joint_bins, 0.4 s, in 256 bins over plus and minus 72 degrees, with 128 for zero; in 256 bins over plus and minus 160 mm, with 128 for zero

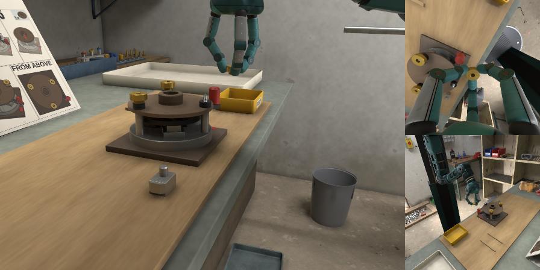R joints -27 -4 125 -8 -82 -168, 375 134 147, 0 1 -100, -97 -24 0, 22, tips 0 -18 152, 17 10 152, -17 10 152. Torso joints 842. Base. Camera 21 681 237, 58 -74 -34, -78 -62 2

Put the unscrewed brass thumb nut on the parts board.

137 121 116 120 145 142 13 128 128 128 128 128 128 128 128 128 128 128 128 128
